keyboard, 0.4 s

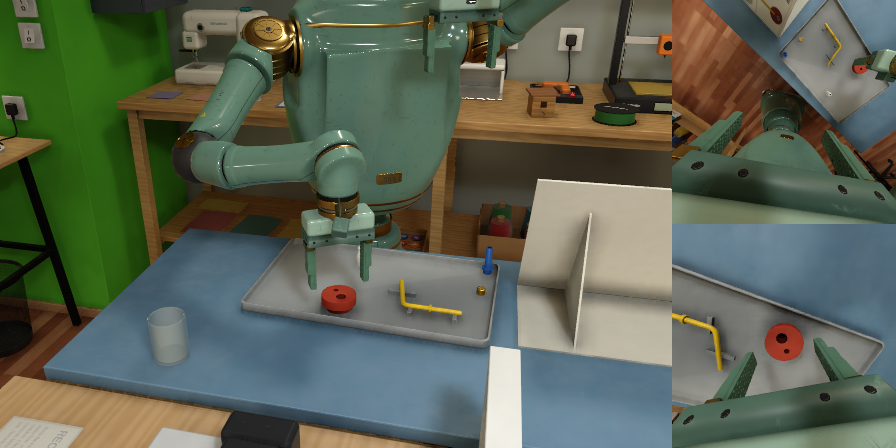R -2 537 933, 0 100 0, -96 0 -27, 80. L 219 227 1151, 0 100 0, -96 0 -27, 110. Base. Camera 1421, -1 43 90, 100 1 0

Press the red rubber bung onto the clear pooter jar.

R> a1 f9 s1
